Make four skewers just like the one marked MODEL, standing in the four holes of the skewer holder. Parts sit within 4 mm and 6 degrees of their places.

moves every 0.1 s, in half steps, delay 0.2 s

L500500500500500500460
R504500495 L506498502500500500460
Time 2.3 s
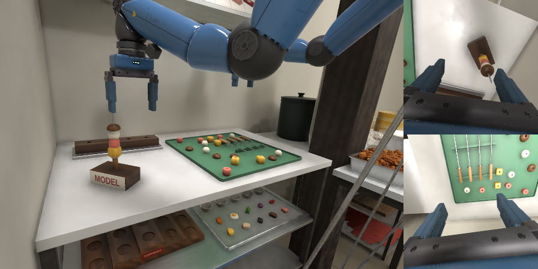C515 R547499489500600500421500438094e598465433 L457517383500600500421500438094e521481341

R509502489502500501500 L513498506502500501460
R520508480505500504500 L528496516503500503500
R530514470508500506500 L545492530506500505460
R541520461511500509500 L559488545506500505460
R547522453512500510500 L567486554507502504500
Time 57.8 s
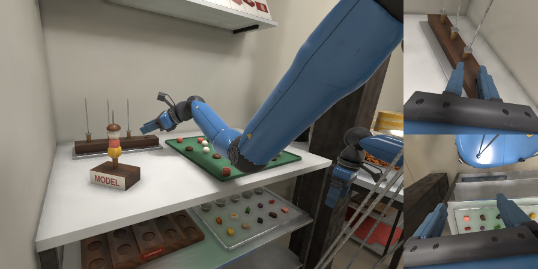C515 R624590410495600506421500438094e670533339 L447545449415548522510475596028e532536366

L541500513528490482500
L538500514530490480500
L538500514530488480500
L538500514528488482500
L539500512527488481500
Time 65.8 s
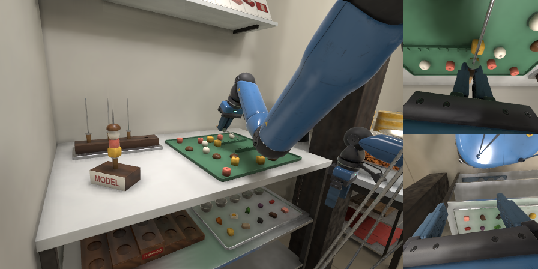C515 R624590410495600506421500438094e670533339 L523546472471588538408486463013e548530378

L463492495493524523500
L464492493493524523500
L464492493491524524500
L464492493491524524500
L464492493491524524500
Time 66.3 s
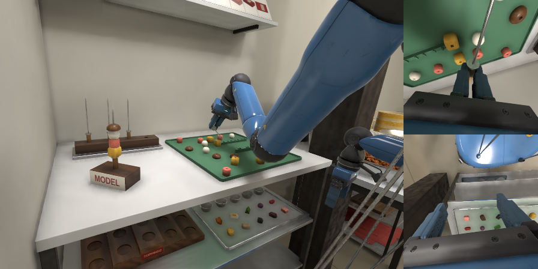C515 R624590410495600506421500438094e670533339 L513544471462583541408464488013e546532376

L464492493489524525500
L464492493487522525500
L462492492487522525500
L462492492488522524500
L464494493486520522500
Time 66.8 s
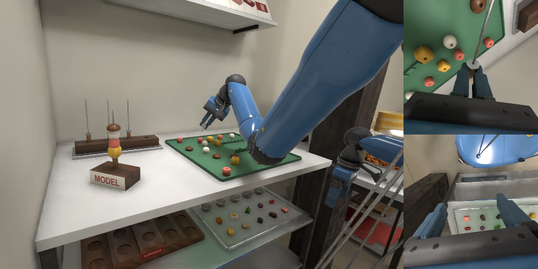C515 R624590410495600506421500438094e670533339 L503542469453578542419443513013e544533374

L464492493485520524500
L464492493484520526500
L464492493484520526500
L464492493482518524500
L464492493482518524500
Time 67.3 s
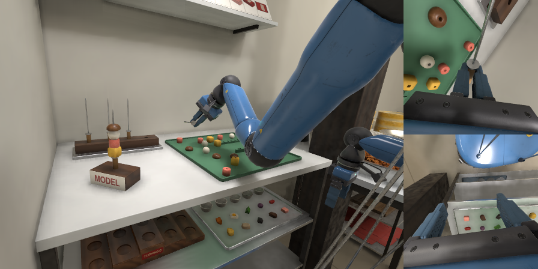C515 R624590410495600506421500438094e670533339 L492540467444572541438431537013e542534373

L465494494481518523500
L467494493481518523500
L467492493479516524500
L467492493479516524500
L467492493478516523500
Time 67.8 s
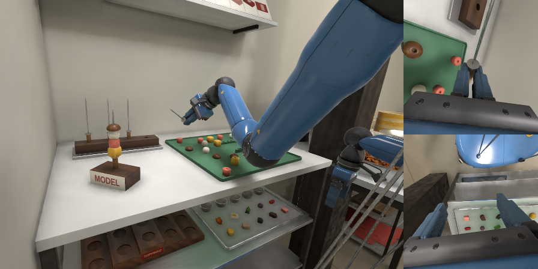C515 R624590410495600506421500438094e670533339 L483539465435566539463428559013e540534372

L465494492476514522500
L464492493476514522500
L465492492476514522500
L465492492476514522500
L465492492476512522500
